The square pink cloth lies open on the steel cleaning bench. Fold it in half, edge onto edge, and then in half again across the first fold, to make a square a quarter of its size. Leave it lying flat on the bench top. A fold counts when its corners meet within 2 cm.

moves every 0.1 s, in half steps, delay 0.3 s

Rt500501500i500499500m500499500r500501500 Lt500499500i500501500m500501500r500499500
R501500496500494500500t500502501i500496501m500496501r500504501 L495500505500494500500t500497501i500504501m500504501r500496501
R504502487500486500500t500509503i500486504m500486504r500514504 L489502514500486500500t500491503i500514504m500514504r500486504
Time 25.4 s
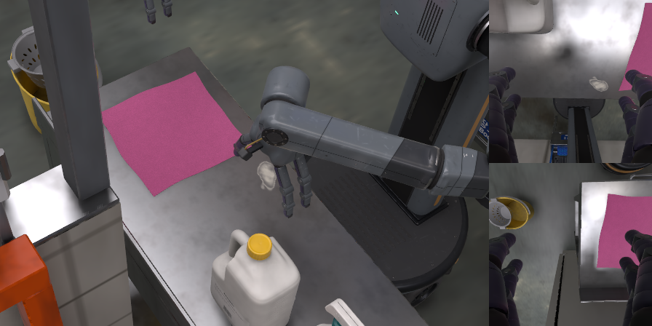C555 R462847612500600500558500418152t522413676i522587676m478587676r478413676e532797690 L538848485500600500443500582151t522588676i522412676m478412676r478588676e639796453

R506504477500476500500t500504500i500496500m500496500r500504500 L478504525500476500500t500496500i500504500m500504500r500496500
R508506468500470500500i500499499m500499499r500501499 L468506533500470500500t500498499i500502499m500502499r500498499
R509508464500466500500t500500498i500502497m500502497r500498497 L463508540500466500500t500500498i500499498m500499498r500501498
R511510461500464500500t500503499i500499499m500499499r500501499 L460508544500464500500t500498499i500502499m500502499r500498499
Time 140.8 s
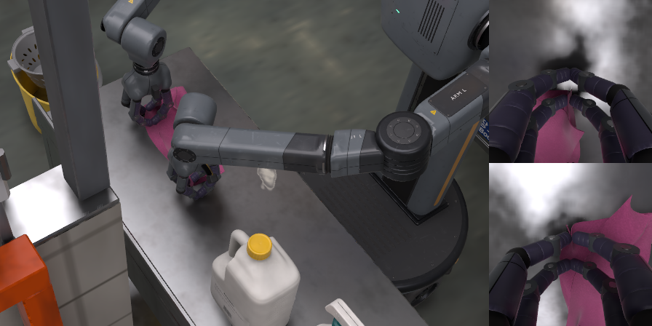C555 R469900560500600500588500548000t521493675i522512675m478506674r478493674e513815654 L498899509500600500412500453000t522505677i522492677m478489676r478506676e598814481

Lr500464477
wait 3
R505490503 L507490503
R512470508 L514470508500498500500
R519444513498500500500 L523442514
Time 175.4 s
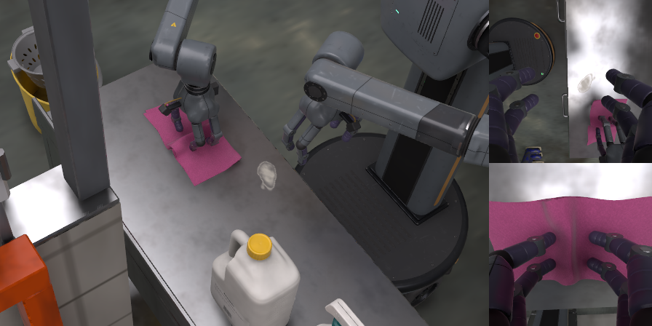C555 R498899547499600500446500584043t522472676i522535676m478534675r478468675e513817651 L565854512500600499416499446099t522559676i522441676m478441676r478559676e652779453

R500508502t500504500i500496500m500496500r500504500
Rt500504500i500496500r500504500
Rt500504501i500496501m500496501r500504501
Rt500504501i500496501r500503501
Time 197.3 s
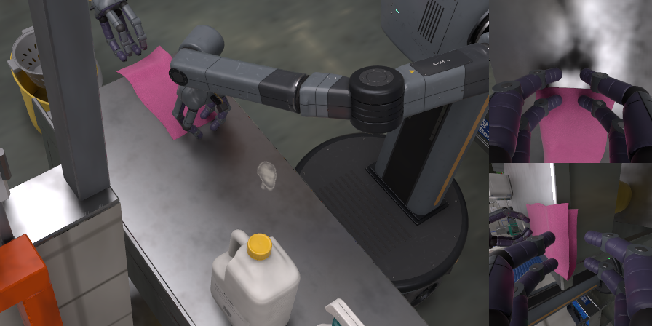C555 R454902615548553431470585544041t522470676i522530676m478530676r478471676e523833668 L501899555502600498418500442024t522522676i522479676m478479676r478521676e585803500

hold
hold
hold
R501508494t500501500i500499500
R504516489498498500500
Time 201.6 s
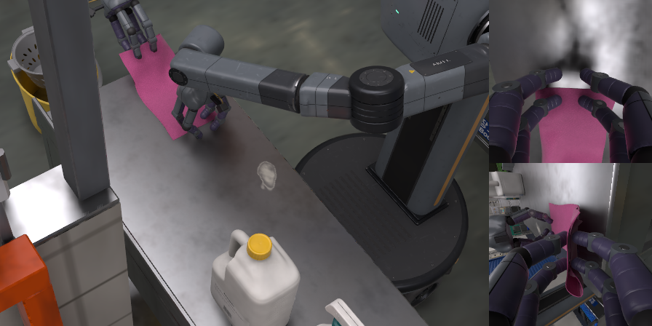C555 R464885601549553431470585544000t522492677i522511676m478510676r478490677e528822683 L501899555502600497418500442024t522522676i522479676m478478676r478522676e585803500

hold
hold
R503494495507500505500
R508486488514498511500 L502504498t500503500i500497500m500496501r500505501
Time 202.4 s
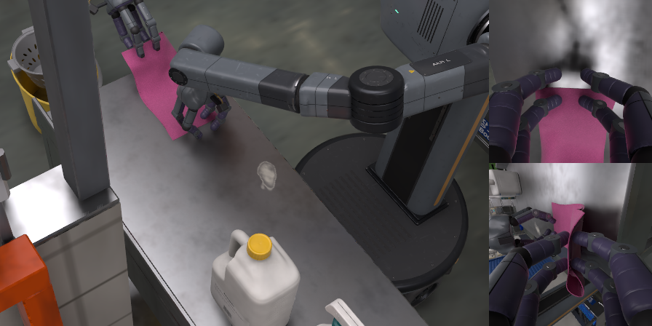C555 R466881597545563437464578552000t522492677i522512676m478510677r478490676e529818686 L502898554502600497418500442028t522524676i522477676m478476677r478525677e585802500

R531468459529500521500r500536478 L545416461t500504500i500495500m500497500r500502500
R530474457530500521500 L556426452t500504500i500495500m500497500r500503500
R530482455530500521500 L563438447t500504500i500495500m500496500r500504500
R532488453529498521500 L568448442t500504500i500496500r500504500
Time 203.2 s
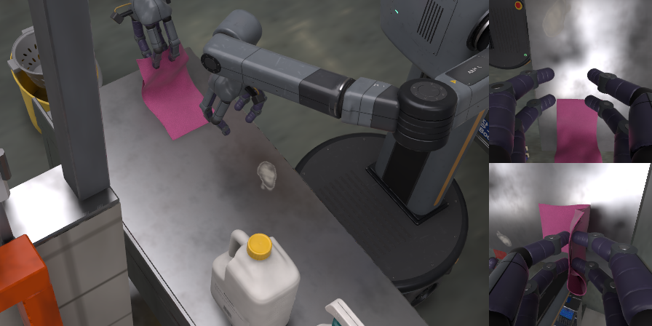C555 R478872581520594473445534577000t522493677i522512676m478510677r478490676e527811684 L523869536501600497418499442048t522534676i522466676m478467676r478534676e606784475

R530520457530500521500e466504439 L580472438t500505500i500495500m500495500r500505500
R530524457529500521500 L580472440e589486456
R529528460529500523500 L582474441t500505500i500495500m500495500r500505500e592488462
R528532464529498523500 L584474441e597494465
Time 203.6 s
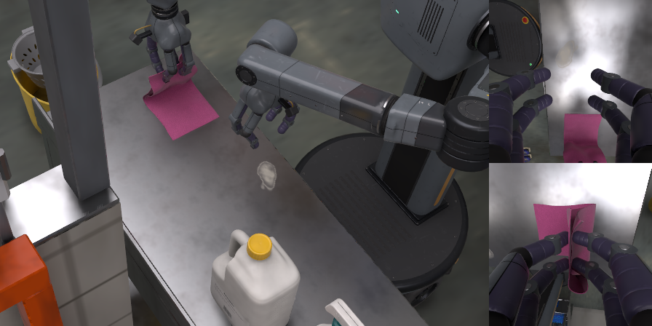C555 R484875572505600494443507582000t522493677i522512676m478510677r478491676e521812674 L540862522501600497418499442058t522539676i522461676m478462676r478539676e624781462

R524534467530500521500 L584476441t500505500i500495500m500494500r500505500
R523534469530500521500 L582476441i500496500
R520534476529500521500 L577480446t500505500i500494500m500494500r500506500
R515530481529500523500 L569482454i500496500r500504500
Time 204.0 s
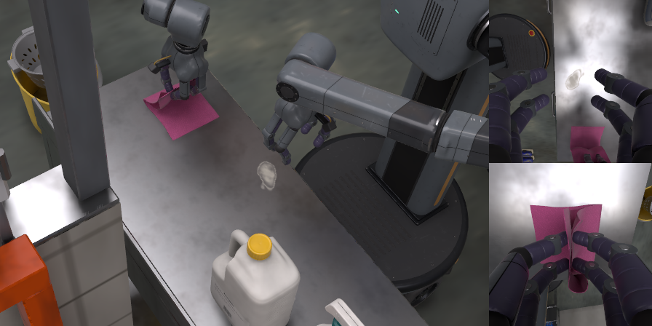C555 R489882565489598517444480580000t522493677i522512676m478510677r478491676e514813658 L558856509501600497418499442068t522544676i522457676m478457676r478544676e646779454

R511526486529498523500 L558486462t500505500i500494500m500495500r500506500
R510524488529498521500 L547488469i500496500
R508518490521500516500e496492438 L532492477t500505500i500494500m500495500r500506500
R505512493514500511500e498488456 L522494486i500496500
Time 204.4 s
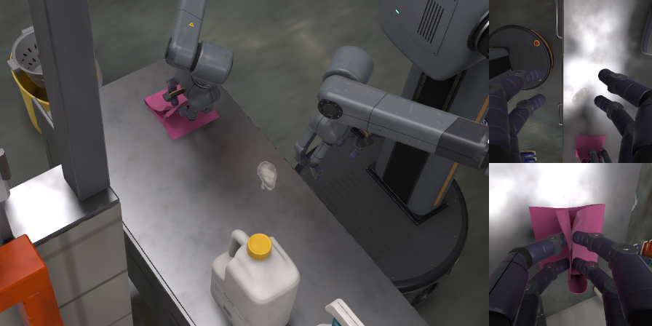C555 R492889561473589537449454572000t522493677i522512676m478510677r478491676e511815641 L573852499501600497418499442079t522549676i522451676m478451676r478549676e666783451

R502504498507500505500e500494478 L511496494e513496502
L504498499
R500500502500500500500
hold
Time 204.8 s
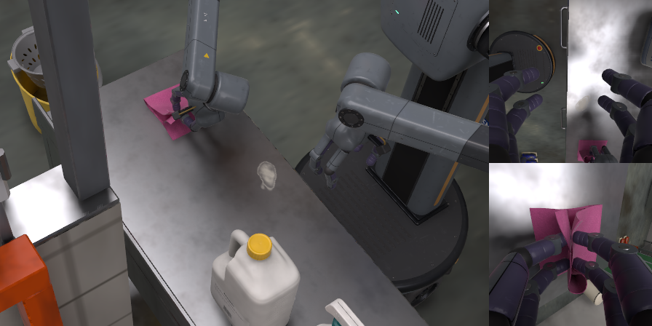C555 R493891559466581548453441566000t522493677i522512676m478510677r478491676e510814631 L578850495502600497418500442089t522554676i522446676m478446676r478554676e672784451

hold
hold
hold
R502500502 L502498500
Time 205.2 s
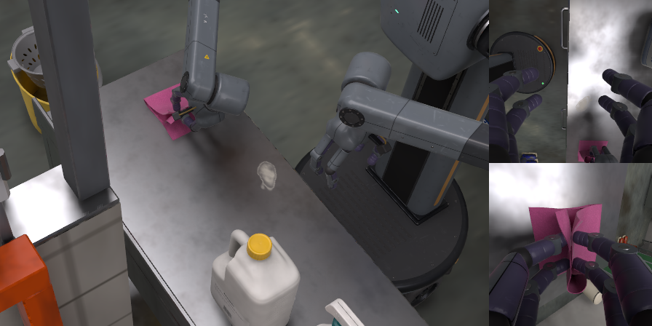C555 R493891560466581548453441566000t522493677i522512676m478510677r478491676e510814631 L578850495502600497418500442089t522554676i522446676m478446676r478555676e672784451

hold
hold
hold
hold
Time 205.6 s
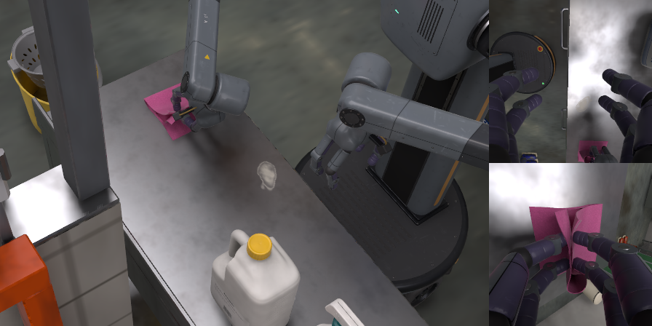C555 R493891560466581548453441566000t522493677i522512676m478510677r478491676e510814631 L578850495502600497418500442089t522554676i522446676m478446676r478555676e673784451

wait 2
R499506494502500502500
R498514490505500503500e500492478
R498520490e501492471
R496520491503500504500e501496475
R497518494e501496484
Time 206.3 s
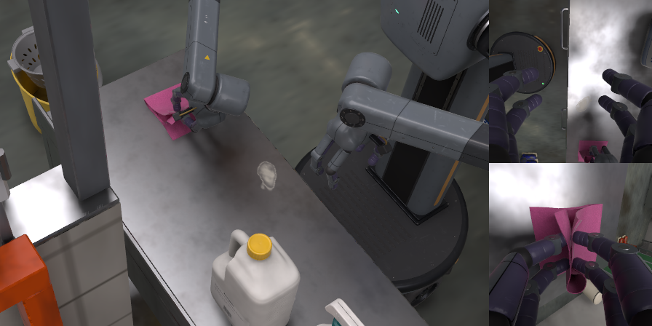C555 R493892559466580549454440565000t522493677i522512676m478510677r478491676e510814629 L578850495502600497418500442089t522554676i522446676m478446676r478555676e673784451

R497510496r500535479e500486488
Rt500520489i500472485m500471484r500527485e499484494
Rt500507496i500487494m500488494r500511495
R500496500t500492499i500503499m500505499r500494500 L500500500
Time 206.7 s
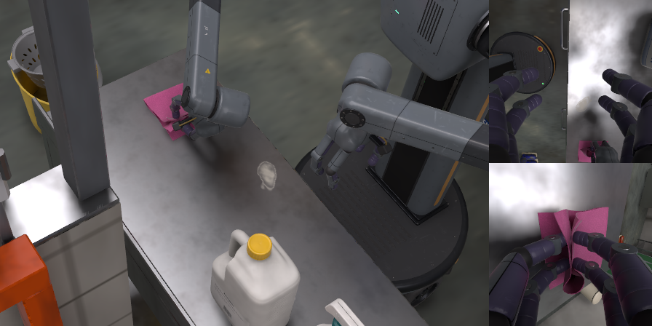C555 R492896557464578551455438564000t522493677i522512676m478510677r478491676e511813625 L578850495502600497418500442089t522554676i522446676m478446676r478555676e673784451

R500494500t500496499i500500499m500501499r500498500
R500494500t500487500i500509500m500510499r500489500
R502494498t500494500i500505500m500505500r500494500
R505492493t500491500i500510500m500510500r500490500e500486490
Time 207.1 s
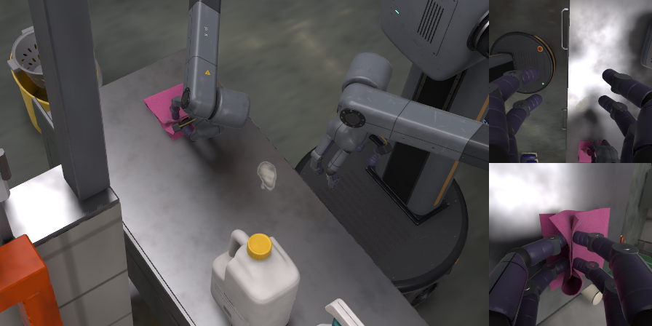C555 R492896557464579550455438564004t522489676i522512675m478512676r478489675e510810624 L578850495502600497418500442089t522554676i522446676m478446676r478555676e673784451

R510492488t500497500i500505500m500505500r500496500e501482484
R515490481t500494500i500508500m500508500r500493500e502478477
R518486476i500505500m500505500e503472471
R519474472497500496500t500494500i500507500m500506500r500493500e503472475
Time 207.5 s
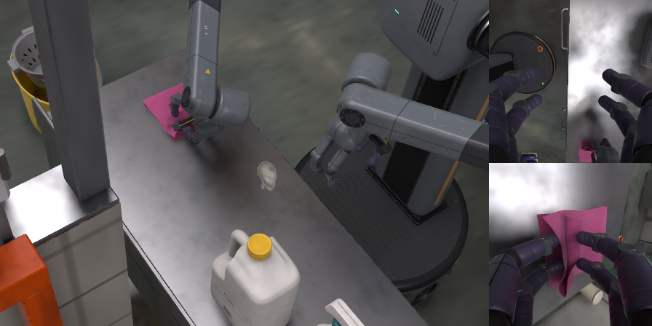C555 R493895556464579550455438564022t522479676i522520675m478520676r478480676e510808623 L578850495502600497418500442089t522554676i522446676m478446676r478555676e672784451

R521464471493500493500i500504500e502472489
R515452481486500490500t500494500i500506500m500506500r500494500e498472519
R507444493481500487500e494478544
R498440500479502484500t500494500i500506500m500506500r500494500e494480554
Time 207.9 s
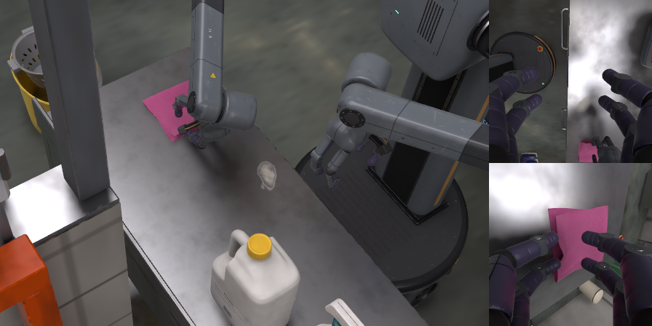C555 R497890550465580549454440565036t522473676i522527676m478527676r478473676e511802618 L578850495502600497418500442089t522554676i522446676m478446676r478555676e672784451

R493442505479500484500
R483446516479500484500t500494500i500506500m500506500r500494500
R474452523480500483500t500496500
R469456530480500483500t500494500i500506500m500506500r500494500
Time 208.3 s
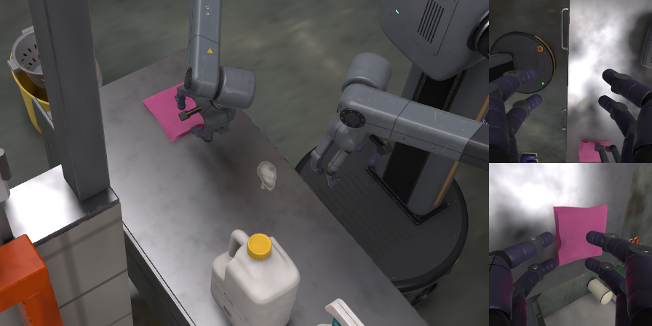C555 R498878548473589537449455573048t522466676i522533676m478533676r478467676e510797629 L578850495502600497418500442089t522554676i522446676m478446676r478555676e673784451

R467460531479500486500t500496500
R473470528481502485500t500494500i500506500m500506500r500494500
R481482520483502487500t500496500m500505500
R490492510488500492500
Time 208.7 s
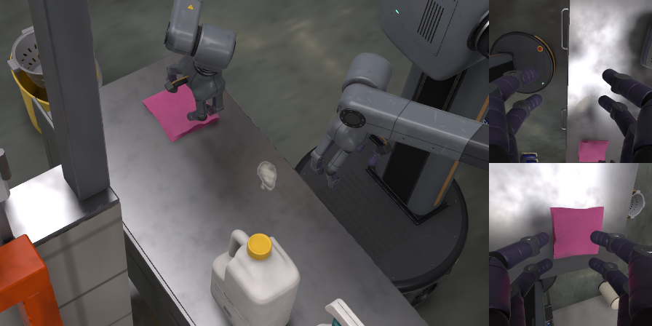C555 R493868553484596522444473578060t522460676i522539676m478539676r478461676e511796646 L578850495502600497418500442089t522554676i522446676m478446676r478555676e673784451

hold
hold
R502500498
R500498502t500497500i500503500m500503500r500497500
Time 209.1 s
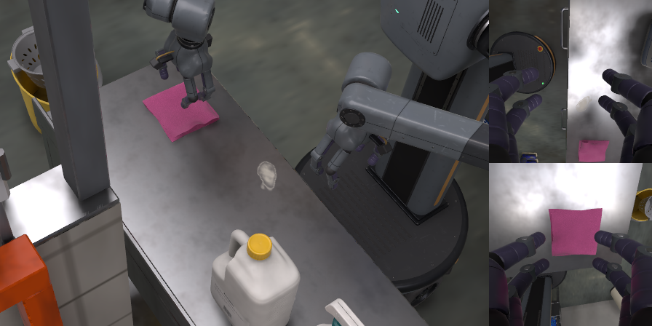C555 R490865556492599511443486581069t522456676i522544676m478544676r478456676e512797653 L578850495502600497418500442089t522554676i522446676m478446676r478555676e673784451

R503488518498500498500
R506474533495500495500t500496500i500504500m500504500r500496500
R509464545495500495500t500496500i500505500m500504500r500495500
R510460551495500495500m500504500
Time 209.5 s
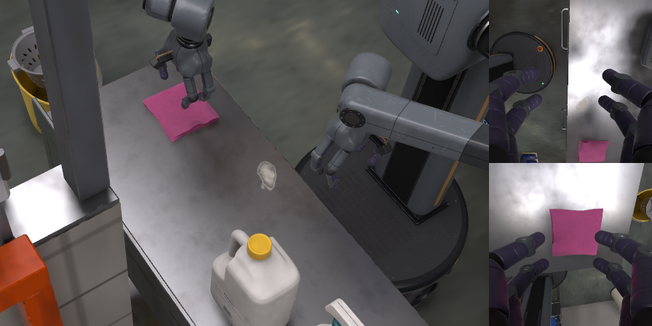C555 R490864557492599511443486581072t522454676i522545676m478546676r478455676e513797655 L578850495502600497418500442089t522554676i522446676m478446676r478555676e672784451

R510460551495502495500t500495500i500505500m500505500r500495500
R510460551495502495500r500496500
R510460551495500495500t500495500i500506500m500506500r500494500
R510462549495500495500i500504500m500504500r500496500
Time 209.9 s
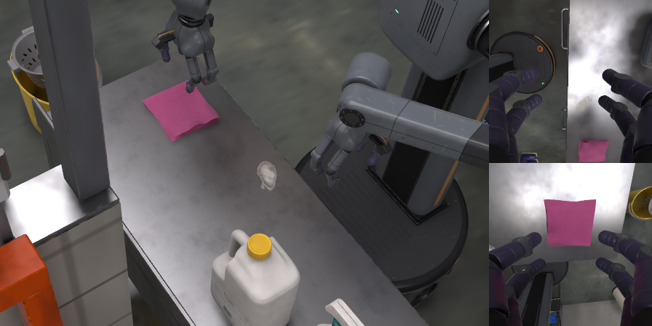C555 R492857567495600506443492581081t522450676i522550676m478550676r478450676e517797667 L578850495502600497418500442089t522554676i522446676m478446676r478555676e673784451

R506470540495500495500t500494500i500506500m500506500r500494500
R505480526497500494500t500496500
R502490512
hold
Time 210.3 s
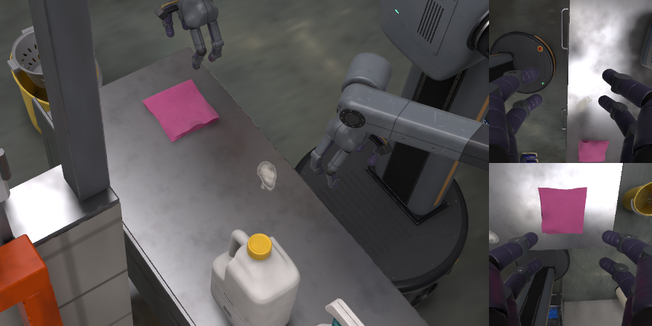C555 R494848577498600502443498582092t522444676i522555676m478556676r478444676e523797678 L578850495502600497418500442089t522554676i522446676m478446676r478555676e673784451

hold
hold
hold
hold
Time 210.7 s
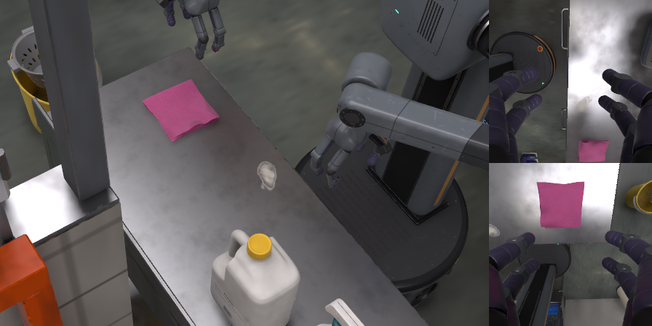C555 R495846579500600501443499582099t522441676i522559676m478559676r478441676e524797680 L578850495502600497418500442089t522554676i522446676m478446676r478555676e673784451

hold
hold
hold
hold
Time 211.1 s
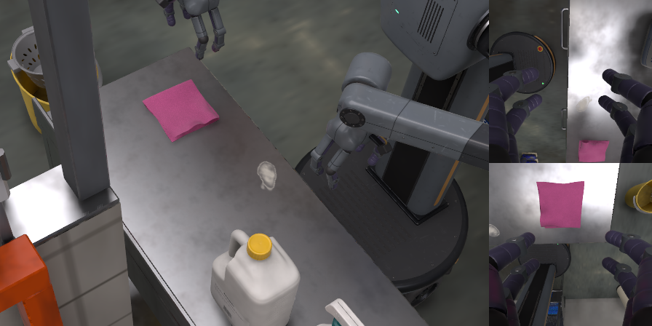C555 R495846579500600501443499582099t522441676i522559676m478559676r478441676e524797679 L578850495502600497418500442089t522554676i522446676m478446676r478555676e672784451

hold
hold
hold
hold
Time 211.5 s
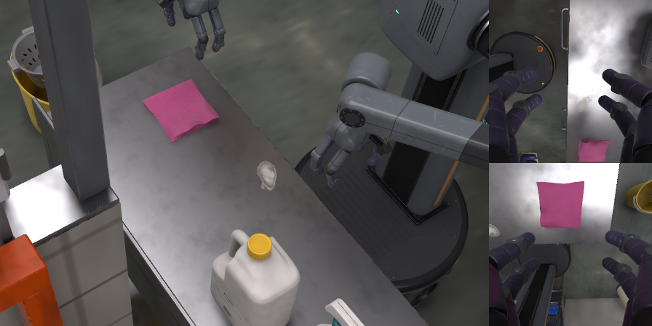C555 R495846579500600501443499582099t522441676i522559676m478559676r478441676e524797679 L578850495502600497418500442089t522554676i522446676m478446676r478555676e672784451

done
